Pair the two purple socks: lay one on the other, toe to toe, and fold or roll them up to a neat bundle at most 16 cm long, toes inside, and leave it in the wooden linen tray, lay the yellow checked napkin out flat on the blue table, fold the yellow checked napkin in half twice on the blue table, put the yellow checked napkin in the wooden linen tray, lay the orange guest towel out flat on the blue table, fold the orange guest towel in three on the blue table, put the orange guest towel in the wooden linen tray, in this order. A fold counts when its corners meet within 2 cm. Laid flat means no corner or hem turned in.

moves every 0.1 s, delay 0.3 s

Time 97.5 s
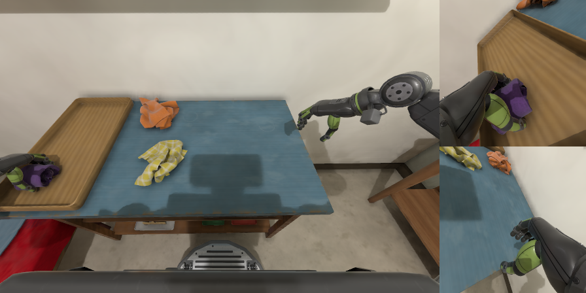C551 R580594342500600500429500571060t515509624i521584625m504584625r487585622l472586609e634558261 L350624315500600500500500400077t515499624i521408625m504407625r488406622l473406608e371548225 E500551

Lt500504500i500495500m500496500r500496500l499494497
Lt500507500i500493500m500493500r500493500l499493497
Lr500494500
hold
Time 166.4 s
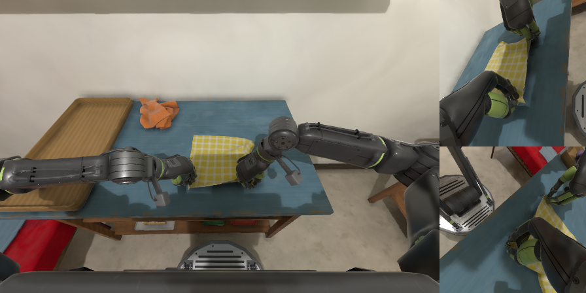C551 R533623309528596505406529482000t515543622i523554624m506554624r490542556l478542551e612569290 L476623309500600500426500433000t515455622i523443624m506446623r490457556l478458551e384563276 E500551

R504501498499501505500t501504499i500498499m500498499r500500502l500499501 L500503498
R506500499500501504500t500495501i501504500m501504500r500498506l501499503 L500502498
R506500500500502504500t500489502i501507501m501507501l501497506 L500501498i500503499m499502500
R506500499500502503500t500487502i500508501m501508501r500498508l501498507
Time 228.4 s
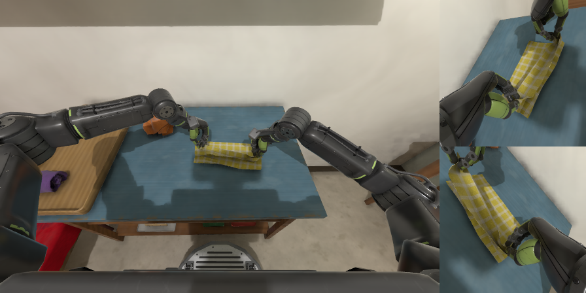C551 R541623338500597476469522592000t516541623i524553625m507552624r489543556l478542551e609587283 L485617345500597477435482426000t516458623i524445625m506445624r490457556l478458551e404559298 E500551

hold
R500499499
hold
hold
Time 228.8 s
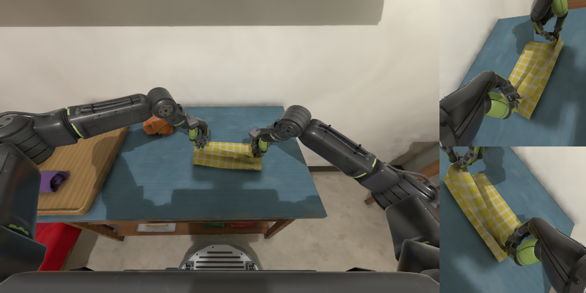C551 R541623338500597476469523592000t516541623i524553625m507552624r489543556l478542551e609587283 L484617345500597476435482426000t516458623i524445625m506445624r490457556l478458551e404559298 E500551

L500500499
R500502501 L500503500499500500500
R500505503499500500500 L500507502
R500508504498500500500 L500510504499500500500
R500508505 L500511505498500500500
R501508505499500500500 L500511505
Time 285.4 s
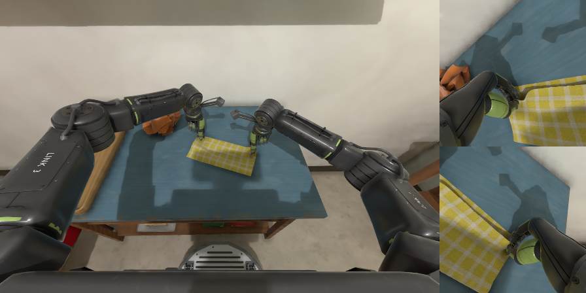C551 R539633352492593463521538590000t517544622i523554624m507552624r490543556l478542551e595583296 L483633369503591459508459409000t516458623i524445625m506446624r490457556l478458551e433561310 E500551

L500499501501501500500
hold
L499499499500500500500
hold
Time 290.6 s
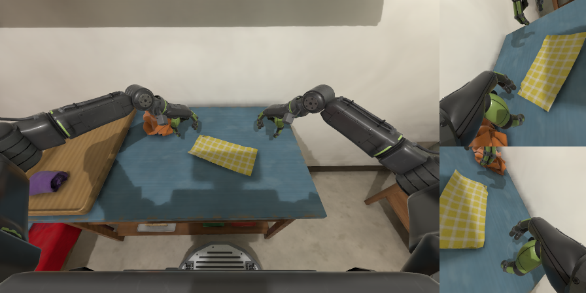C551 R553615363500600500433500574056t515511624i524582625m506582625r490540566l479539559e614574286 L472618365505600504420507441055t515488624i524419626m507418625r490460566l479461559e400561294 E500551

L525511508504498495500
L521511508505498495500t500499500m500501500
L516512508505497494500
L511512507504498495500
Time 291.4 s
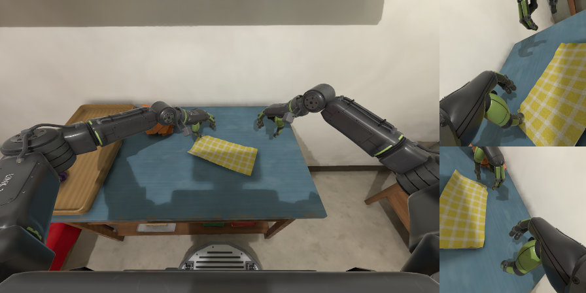C551 R553614363500600500433500574056t515511624i524582625m506582625r490540566l479539559e614574286 L489629374519597515426524438052t515487624i523419626m507420626r490460566l479461559e410569299 E500551

L500506505
L499503506
L499501507
L499500507
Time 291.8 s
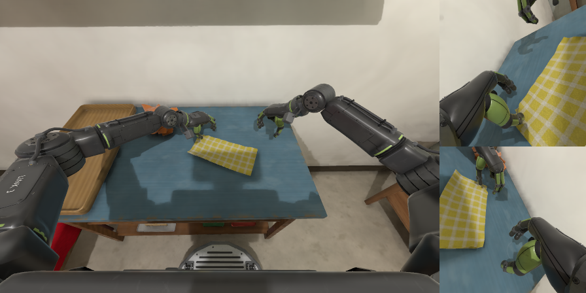C551 R553615363500600500433500574056t515511624i524582625m506582625r490540566l479539559e614574286 L489632376519597516426524438052t515487624i523419626m507420626r490460566l479461559e413572300 E500551

L499501506
L499500505
L499500504
L499500504
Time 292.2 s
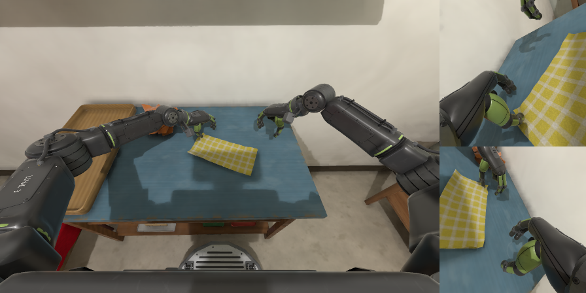C551 R553615363500600500433500574056t515511624i524582625m506582625r490540566l479539559e614574286 L489633379518597515426524438052t515487624i523419626m507420626r490460566l479461559e415574301 E500551

L498501503
L499500503
L499500502
L499499501
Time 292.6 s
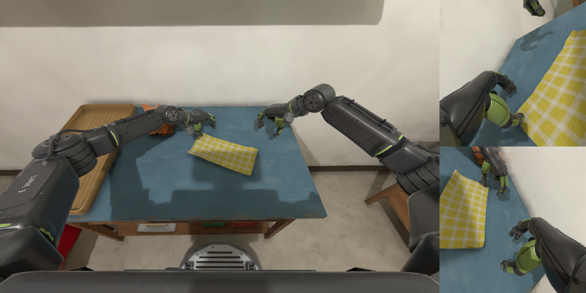C551 R552615363500600500433500574056t515511624i524582625m506582625r490540566l479539559e614574286 L488634381519597516426524438052t515487624i523419626m507420626r490460566l479461559e417575301 E500551

L499499500
hold
hold
hold
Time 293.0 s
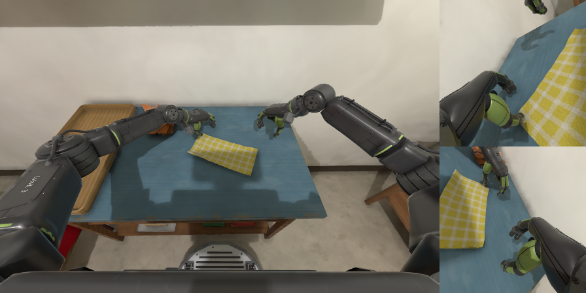C551 R553615363500600500433500574056t515511624i524582625m506582625r490540566l479539559e614574286 L488634382519597516426524438052t515486624i523419626m507420626r490460566l479461559e418575301 E500551

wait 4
L500495499499501500500
L500491498499502501500
L500487498499503501500
L499486498499503501500
L499486499499503501500e501491504
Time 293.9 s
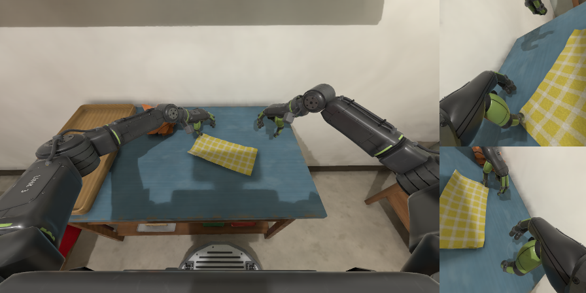C551 R553615363500600500433500574056t515511624i524582625m506582625r490540566l479539559e614574286 L488632382518597514424523439052t515486624i523419626m507420626r490460566l479461559e418574302 E500551

L499488498499504502500
L499491495499508503500
L499492491499512503500
L497493486499514504500
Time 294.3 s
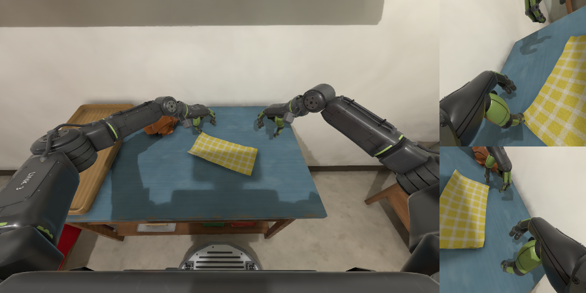C551 R552614363500600500433500574056t515511624i524582625m506582625r490540566l479539559e614574286 L488627381516598512420520443052t515486624i523419626m507420626r490460566l479461559e417571303 E500551

L496494481499514505500
L495494477499513504500
L495494474498514504500
L494495473498514505500
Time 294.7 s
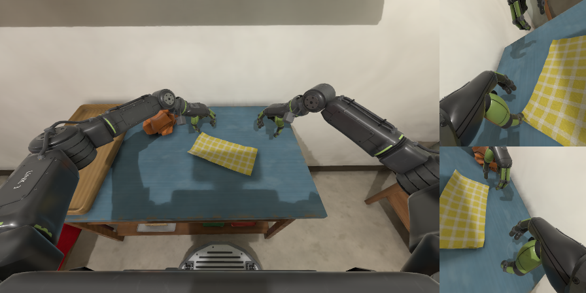C551 R552614363500600500433500574056t515511624i524582625m506582625r490540566l479539559e614574286 L487625375512599507409514461052t515486624i523419626m507420626r490460566l479461559e417570303 E500551

L495495473498514505500
L495496474498514504500e494493498
L496496476498514504500
L496497480498513504500
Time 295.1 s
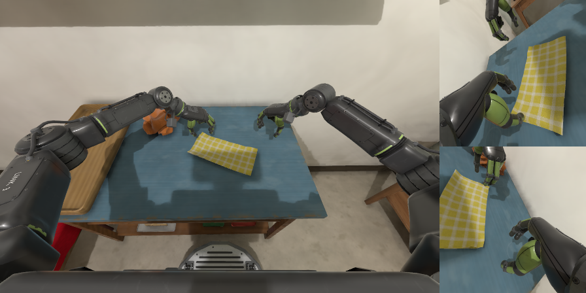C551 R553614363500600500433500574056t515511624i524582625m506582625r490540566l479539559e614574286 L485623365507600504403507477052t515486624i523419626m507420626r490460566l479461559e413568301 E500551

L497498484498513504500
L499498490499508503500
hold
hold
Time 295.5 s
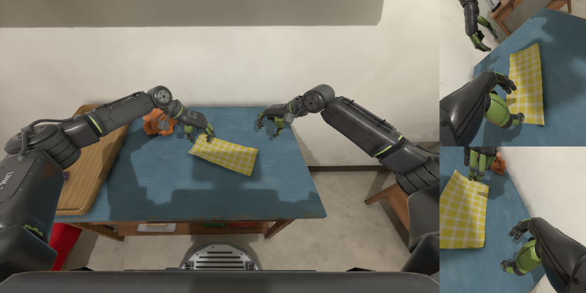C551 R553615363500600500433500574056t515511624i524582625m506582625r490540566l479539559e614574286 L483623357501600500400501497052t515486624i523419626m507420626r490460566l479461559e411567301 E500551

hold
R491501500500495500500 L504499495500504500500
R481504500500490500500 L509501490500507500500
R474506500500488500500 L513503486500508500500
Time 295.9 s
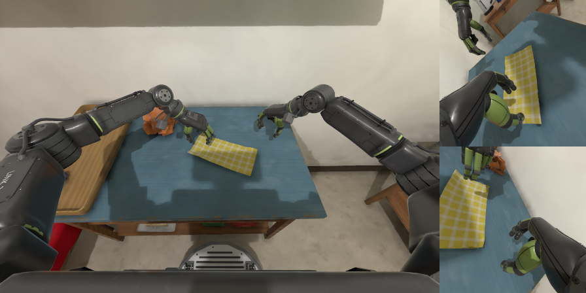C551 R552615363500600500433500574056t515511624i524582625m506582625r490540566l479539559e614574286 L483623356500600500400500500052t515486624i523419626m507420626r490460566l479461559e412566301 E500551

R471507500500489500500t500501500i500499500m500499500 L515503485500508500500
R468508501500489500500 L516503484500508500500
R468508501500488500500t500502500 L516504483500508500500
R469508500500488500500t500501500 L515504485500508500500
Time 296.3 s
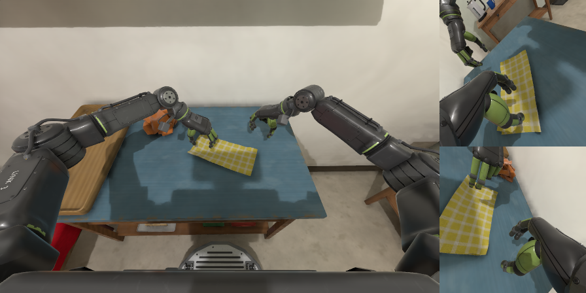C551 R541618364500600500421500561055t515512624i524582625m506582625r490540566l479539559e608576290 L489624350500600500401500512052t515486624i523419626m507420626r490460566l479461559e414568302 E500551

R471509500500489500500e479503514 L514504488500508500500
R473509500501492500500 L512504491500506499500e510502504
R475509499501494500500 L511505492500504499500
R476510498500495500500 L510505493500504500500
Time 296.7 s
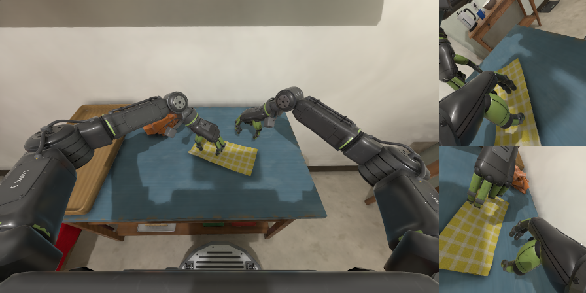C551 R529622364500600499412500548054t515513624i524581625m506581625r490540566l479539559e599578297 L495626345500600500403500523052t515486624i523419626m507420626r490460566l479461559e418569303 E500551

R477512497500496500500t500501500i500499500m500499500 L509507493500504500500
R479511498501496501500 L509506495500503500500
R481510498500495501500 L508506496500503500500
R483508498500495500500 L507505496500504500500
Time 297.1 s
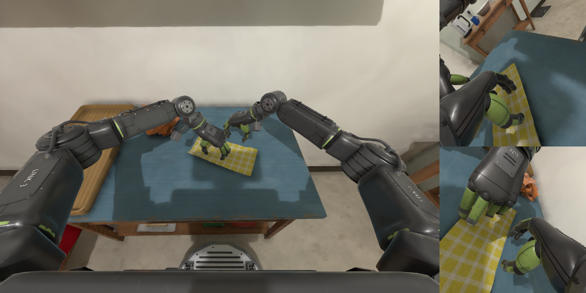C551 R519627364500600500409500541053t515513624i524581625m506581625r490540566l479539559e591580300 L500629342500600500404500529052t515486624i523419626m507420626r490460566l479461559e421571304 E500551

R487506498501496500500 L505504496500503500500
R493503499501498500500
R498500499500499500500
R500499499
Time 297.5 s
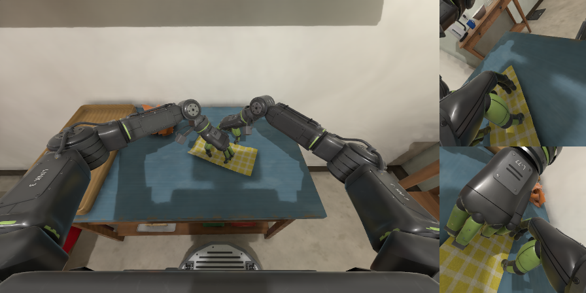C551 R512631364500600500406500535052t515513624i524581625m506581625r490540566l479539559e585582301 L503632341500600499406500534052t515486624i523419626m507420626r490460566l479461559e424573305 E500551

hold
hold
R500501499 L500501499
R500503500 L500503499
R500505500 L501504499
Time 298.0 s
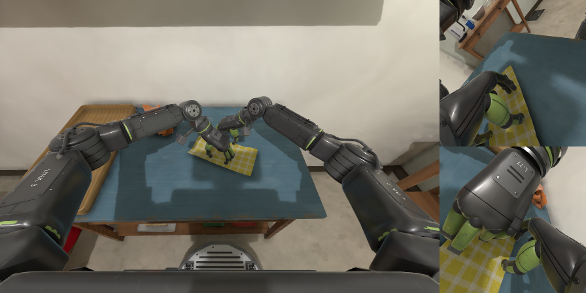C551 R511632364500600500406500534052t515513624i524581625m506581625r490540566l479539559e584583301 L503632341500600500406500534052t515486624i523419626m507420626r490460566l479461559e424573305 E500551

R500505499 L501505499
R500506499 L500506499
R500506499 L500506499501501499500
R500504499 L500504499
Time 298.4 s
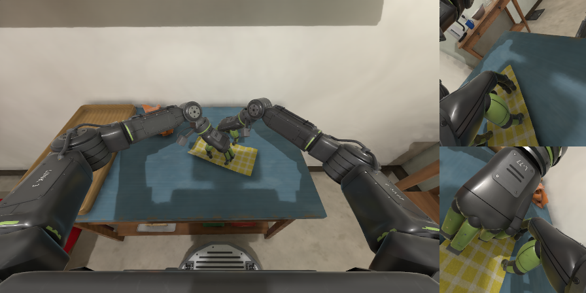C551 R511634364500600500406500534052t515513624i524581625m506581625r490540566l479539559e584583301 L503634341500600499406500534052t515486624i523419626m507420626r490460566l479461559e425574305 E500551

R500503500 L500503499500500500500
hold
hold
Rt500507500i500497500m500497500r500500499 Lt500493499i500503499m500504499r500500499
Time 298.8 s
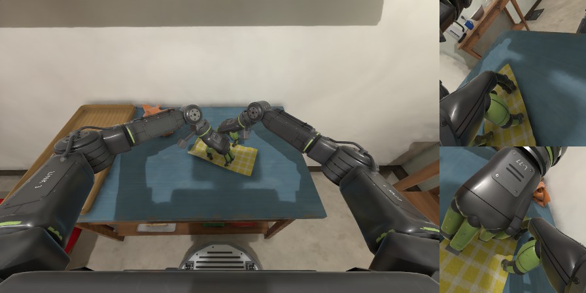C551 R511637364500600500406500534052t515513624i524581625m506581625r490540566l479539559e583585301 L503636341501600500406501534052t515486624i523419626m507420626r490460566l479461559e425575304 E500551

R500499499501500501500t501514499i499493500m500493499r500500497l500500498 L500499499500500499500t501487498i500507499m500507498r500500497l500500498
Rt501518497i499491499m500491498l501500497 Lt501482497i499509499m499509498l501500497
R501499498500500501500t501516497i499490499m500491498r500500497 L499499499500500499500t501485497i499509499m499508498r500500497
R500498499500500501500t500512498i500491499m500492499r500500497l501501497 L499498499500500499500t501489498i500508499m500507499r500500497l501499497
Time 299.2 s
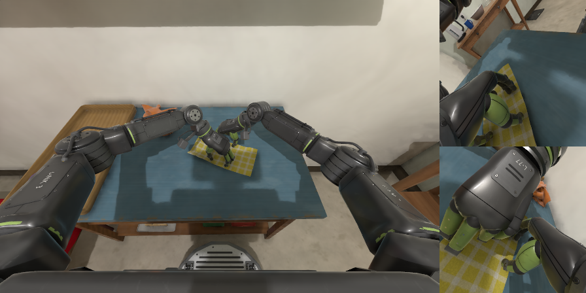C551 R511637364499600500406499534043t515519624i524578625m506578625r490540565l479539559e583585301 L503637341501600500406501534042t515480624i523423625m507424625r490460565l479461559e425576304 E500551

R500498499501500501500t499492503i501499501m500499502r500500503l500500503 L499499499499500499500t499508503i501501501m501500502r500500503l500500503
R500499499501500502500t499489503m500502502r500501504l500500503 L500499499499500498500t499506503r500500503
Rt499493502i501502501m500502501r500500504 Lt499508503i500500501m500500502r500500504
Rt500498500i500499500m500499500l500500501 L500498500500500499500t500496500m500502500r500499501
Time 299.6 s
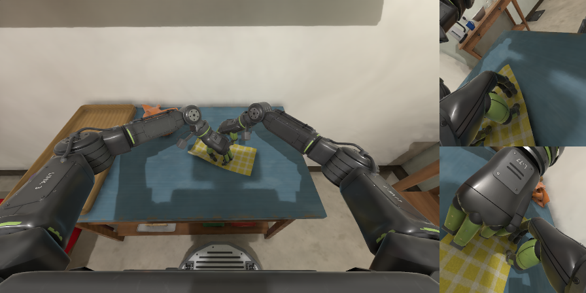C551 R511636364498600501406497534019t516533622i523567625m506568624r490540562l479539556e584585300 L503637341503600499406503534020t516467622i523432624m506432623r490460562l479461556e425576304 E500551

R500499499501500501500t500502500i500496500m500496500 L500498500500500499500t501489498i499506499m499506499r500499498l500500498
Rt500506499i499496499m500497499 Lt501483495i499508498m499508497r500500497
R501499499500500501500t501513497i499494498m500495498r500500497l500500498 L500499499500500499500t501486495i500508498m500508497r500500497l501500497
Rt501518495i499492498m500493497 Lt501491497i500506499r500500497l501499497
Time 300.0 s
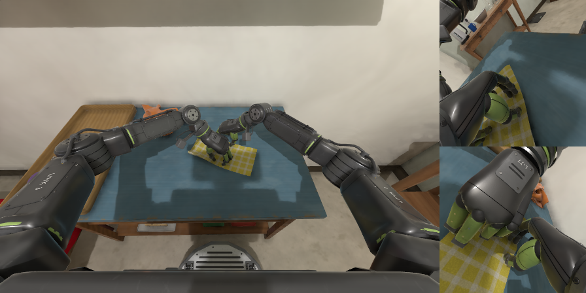C551 R511637364495600502406495534026t515526624i524567626m506568625r490540566l479539559e585586300 L503636341505600498406505534018t516467623i523434625m506434625r490459565l479461558e425577304 E500551

Rr500500497l501500497 Lt499509504i501499502m501500503r500500503l500500502
Rr500500497l501501497 Lt499513505i501495502m500495503
Rt499490504i501501502m500501503r500500503l500500502 L499499499t499504502i500499500m500500501r500500502l500500502
Rt499490504i501503501m500503502r500500503 Lt500501501i500501500m500501500r500500501l500500501
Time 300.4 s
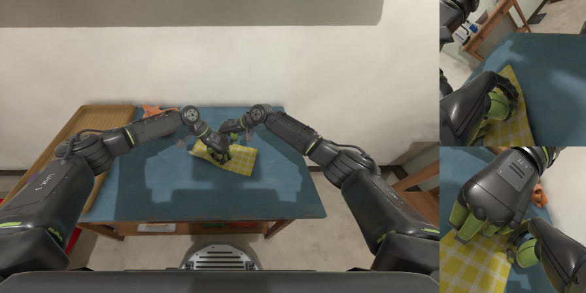C551 R511637364495600502406494534003t516543620i523560624m506561622r490540563l479539557e585586299 L503636341506600498406506534003t516458621i523440624m506440623r490460562l479461556e425577303 E500551

Rt500499501i500499500m500498501r500501501l500500501 Lt500501500
Rt500495502i500501501m500499501r500500501l500500501
Rl500500501
hold
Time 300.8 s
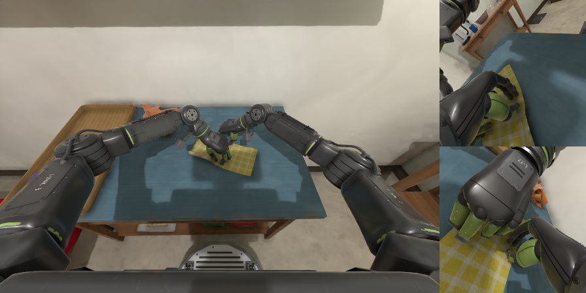C551 R511637364495600502406495534008t516538623i523560624m506561624r490540564l479539558e585586299 L503636341506600498406506534012t515466624i523439625m507439625r490460566l479461559e425577303 E500551

Rr500500501
hold
R500499499
hold
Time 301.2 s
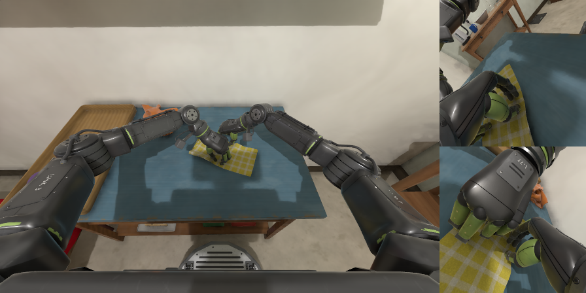C551 R511637364495600502406494534013t515533625i523562626m506561625r490540566l479539559e585586299 L503636341506600498406506534013t515467624i523439625m507439625r490460566l479461559e425577303 E500551

R500497498t499498500 L501497500
R500494497 L501494501
R500492497t500488500i500510500m500511500 L501492501500500501500t500511500i500489500m500489500
R500491498499500498500 L500492499501500503500
R499492499499500496500 L500493498502500504500t500511500i500489500m500489500
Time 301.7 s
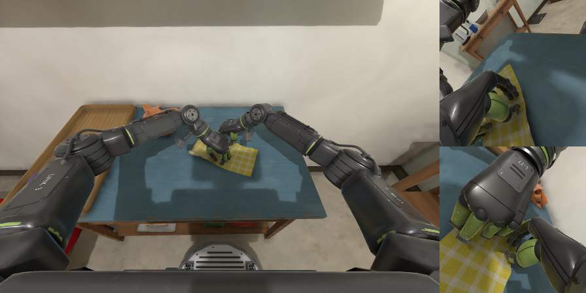C551 R511636364495600502406495534015t515532625i523562626m506561625r490540566l479539559e585586299 L503636341506600498406506534013t515467624i523439625m507439625r490460566l479461559e425576304 E500551

R498495500499500496500t500485500i500515500m500515500 L500495499501500503500t500517500i500484500m500484500
Rt500493500i500508500m500508500 L501498500500500502500t500510500i500491500m500491500
R500500499t500484499i500517499m500516499 L501500499t500518500i500483500m500483500
R500502498t500496499i500504499m500504499 L500502499t500506500i500495500m500495500
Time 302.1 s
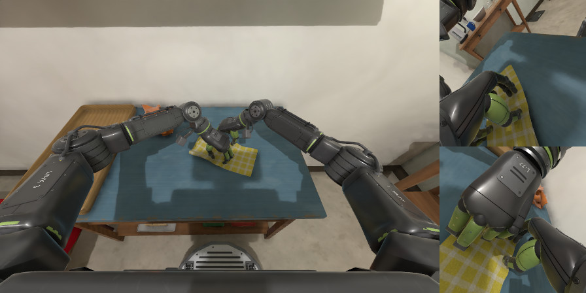C551 R511633364499600500406499534047t515515625i524578626m507578626r490540566l479539559e585584301 L503633341501600500406501534049t515485624i524421625m507420625r490460566l479461559e425574305 E500551

R500504499500500499500t500486500i500514500m500513500 L499504499501500501500t500515500i500485500m500485500
R499505499t500486500i500516500m500516500 L500505499t500513500i500486500m500486500e502499502
R499505499500500499500t500486500 L500505498t500512500
R500504499t500492499 L500504499
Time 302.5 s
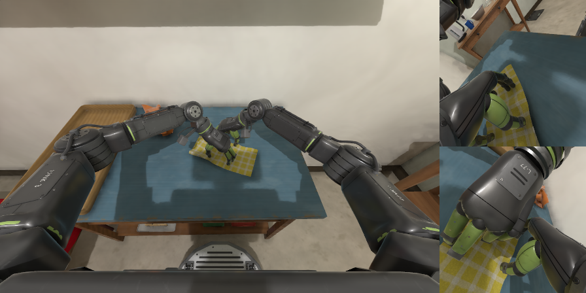C551 R511634364500600500406500534066t515506624i524588626m507588625r490540566l479539559e584584301 L503634342500600500406500534071t515496624i524410626m507410625r490460566l479461559e426574305 E500551

R500502499 L500504499
R500502499 L500503499500500501500
hold
hold
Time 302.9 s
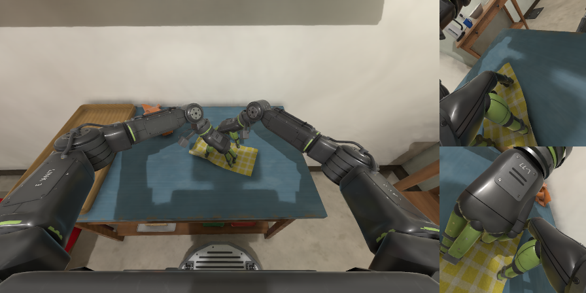C551 R511636363501600500406501534095t515492624i524603625m507602625r490540566l479539559e583584301 L503636341499600500406499534096t515508624i524397625m507398625r490460566l479461559e426574305 E500551

Rt500502500i500498500m500498500 Lt500498500i500502500m500502500
Lt500493502m500504501
Rt500501501 Lt500486503i500505502m500508501r500500497l500500498
Rm499498501 Lt500484502i500506502m500510501l501500497
Rt500503501 Lt500487501r500500497
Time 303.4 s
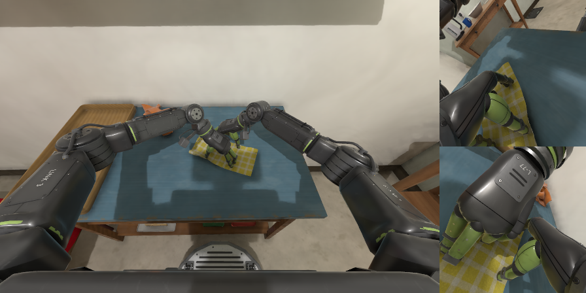C551 R511636364501600500406501534092t515493624i524600626m507602625r490540566l479539559e583584301 L503636341499600500406499534092t515506625i524400626m507398625r490460566l479461559e427574305 E500551

Rt501509501i500497501m500496501r500500499l500500499 Lt500490500i500504501m500506500r500500497l501499497
Rt501514501i500494501m500493500r500500497l500500498 Lt501494500i500504501m500505500r500500497
Rt500518501i500491502m500491500l501500497 Lt501498500i500503500r500500497l500500498
R500500499t500514500i500493501m500492500r500500497 Lt501499499i500504499r500500497l500500498
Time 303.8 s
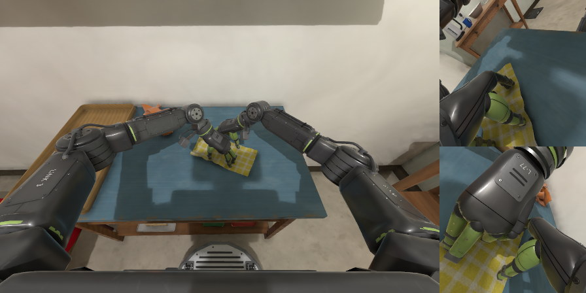C551 R511636364501600500406501534091t515495625i524601625m506601625r490540566l479539559e583584301 L503636342499600500406499534071t515491627i524404627m507406626r490460563l480461556e427574305 E500551

Ri500494500m500494500r500500497l501501497 Ll500500498
Rt500503499r500500497 Lt500497499i500503499m500502499r500499498l500499498
Rt500500499i500497499m500497500r500500497l500500498 Lt500495499i500505499m500505499r500499498
Rt500498499l500500498 Lt500497499
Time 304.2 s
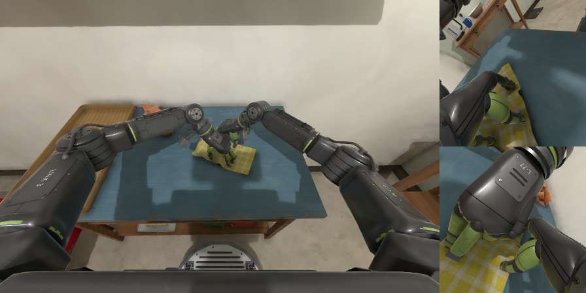C551 R511636364501600500406501534064t515513626i524592627m506592625r490540563l479539557e583584301 L503636342499600500406499534064t515488626i523407628m507410626r490460559l479461553e427574306 E500551

Rt500496500i500500499m500499500r500501500l501500500 L500499499t500502499i500502499m500501500r500500501l500500501
Rt500493500m500501500r500500502l500500502 Lt500509499m500497500r499499504l501502503
Rt500491500i500502500r500501505l500499505 Lt500512499i500498499m500496500r500501505l500501505
Rt500495499i500499500m500499500 L500499499t500507500i500501500m500498501
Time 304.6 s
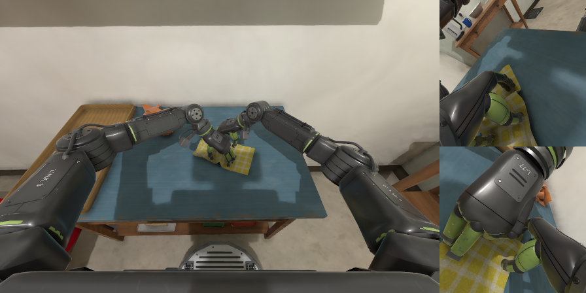C551 R511636364501600500406501534061t515512625i523588626m506589625r490540560l479540554e583584301 L503636341499600500406499534057t515485625i523411626m507414625r490459557l479460552e427574305 E500551

Rr500501503l500500504 L500499499500500499500i500501500r500500502l500500503
R500499499t500503500i500499500m500498500r500500502l500500501 Lt500499500i500501500r500500504l500500503
Rt500511500i500496500m500494500r500500499l500501499 Lt500493500i500502500m500503500r500500503
Rt500503500m500495500r500499501l500500501 Lt500487499i500505500m500505499r500499500l500499499
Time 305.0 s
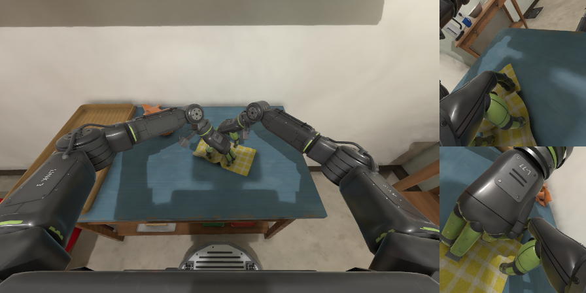C551 R511636364501600500406501534068t515505624i523589626m506589625r490541564l479539559e583584301 L503636341499600500406499534068t515495625i523411625m507412625r490460562l479461557e426574305 E500551

R500499499500500501500l500500501 Lt501482499i500509500m499509499r500500497
Rt500504500i500498500m500497500r500500501 Lt501484498i500509500m500509499l501500497
Rt500511500i500496500m500495500r500500497l500500497 Lt500491499i500507500m500507500r500500497l501499498
Rl501500497 Lt500497500i500505500m500505500r500500497l501499498
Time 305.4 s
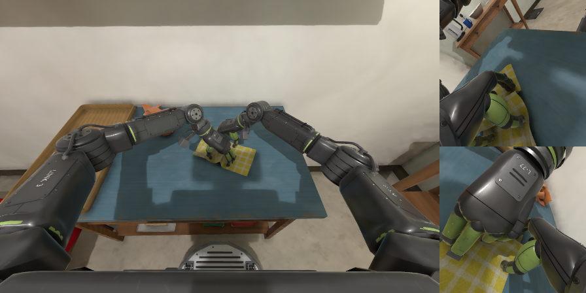C551 R511636364501600500406501534059t515511624i523585626m506585625r490540565l479539559e583585301 L503636341500600500406500534055t515485624i523415625m507415625r490459564l479460558e426574305 E500551

Rt500506500i500497500m500496500 Lt499501501i500504500m500504500l500500498
R500499499i500497500m500496500r500500497l501500497 Lt500502501r500499497l500500498
Li500503499m500502500r500499499
Ri500498500r499501498l500501499 Lt500501500i500502500r500499501l500500501
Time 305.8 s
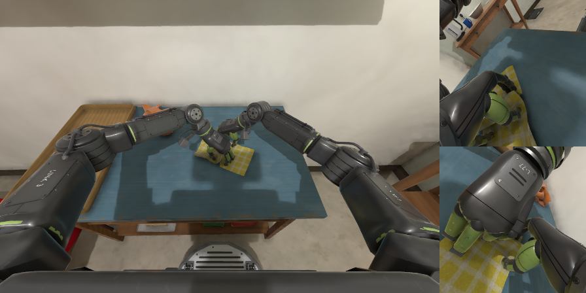C551 R511636364500600500406500534046t515520624i523582626m506580625r490540563l479539557e584585301 L503636341500600500406500534035t516474623i523423625m506424625r490459561l479459555e426574305 E500551

Ri500498500m500498500r499501500
Rr500501501 Lt499514501i500491501m500491501r500501507l500501506
Rr500500502l500500501 Lt499515501i500489500m500489501
Ri500499500m500499500r500500502l500500502 Li500489499
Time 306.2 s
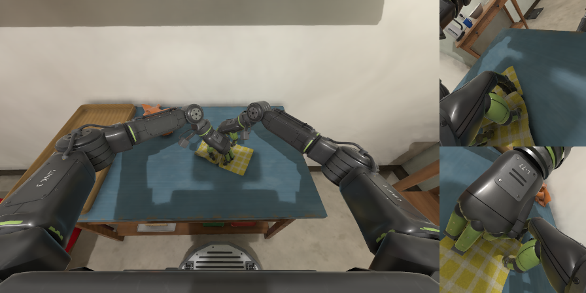C551 R511636363500600500406500534042t515520624i523579626m506577625r490541561l479540555e584585301 L503636341499600500406500534034t516476624i523427625m506427625r490459560l479460555e426574305 E500551

Li500494500
Rr500500502 Li500498500m500498500
Rl500499501 Li500501501m500498500
Li500502500
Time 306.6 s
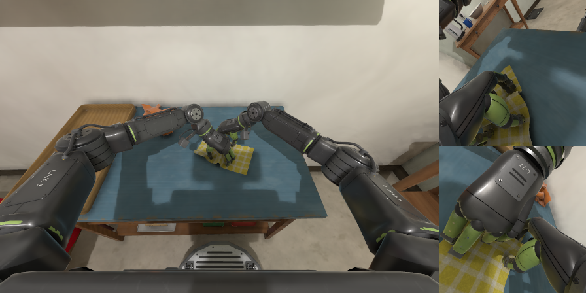C551 R511636363500600500406500534041t515520624i523577626m506575625r490541564l479540557e584585301 L503636341500600500406500534060t514491625i523414625m506416625r491460566l479461560e426574305 E500551

Lt501496500i500505500m500505500
Rt500499500m500501500r500500501l500500501 L500499499500500499500m500505500
R500498499501500501500i500497500m500499500r500500502l500500502 Lt500491500i500505500m500505500
L499498499500500499500t500497500i500505500m500505500
R501499499500500501500t500501500i500499500m500499500 L499498499500500499500t500491500i500505500m500505500
R500499499500500501500t500510498i500496499m500496499r500500499l500500499 L500499499499500498500t500496500i500505500m500505500
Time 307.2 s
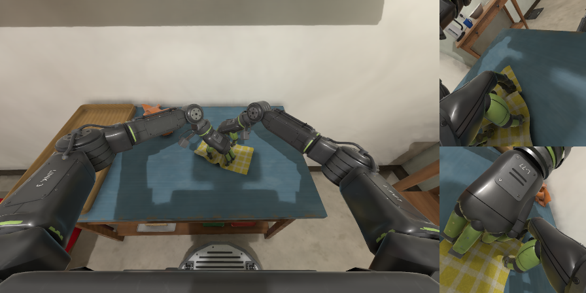C551 R511636363500600500406500534041t515520624i523577626m506576625r490541565l479539558e584585301 L503636341500600500406500534053t515488625i523419625m506420625r491460566l479461560e426574305 E500551

R500499499501500502500t500502500i500497500m500498501r500499500l501500500 Lt500496500i500505500m500505500
Rt500503500i500495500m500496500 L500499499500500499500t500495499i500505500m500505500
Rt500501501i500496500m500496501r500500501 L500499499500500499500t500494499i500505500m500505500
R500498499500500501500i500495500m500495500 Li500505500m500505500
